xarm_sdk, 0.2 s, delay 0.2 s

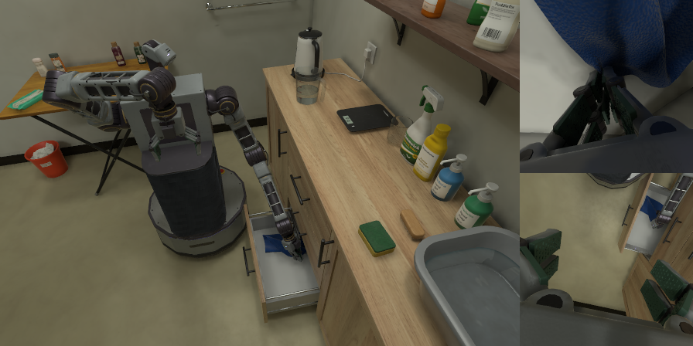R 501 77 996, 0 0 -100, 0 100 0, 112. L 453 504 131, 30 26 -92, -65 76 0, 3. Camera 1247 231 1578, -71 9 -69, 18 98 -6
right.set_servo_cartesian([501.4, 77.4, 996.0, -179.9, -0.1, -180.0])
right.set_gripper_position(849)
left.set_servo_cartesian([453.0, 504.5, 131.1, -180.0, 23.4, -139.3])
left.set_gripper_position(24)

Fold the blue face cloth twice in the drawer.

right.set_servo_cartesian([501.7, 77.6, 995.8, -179.9, -0.1, -180.0])
left.set_servo_cartesian([432.6, 508.6, 177.4, -188.3, 27.1, -138.6])
left.set_gripper_position(3)
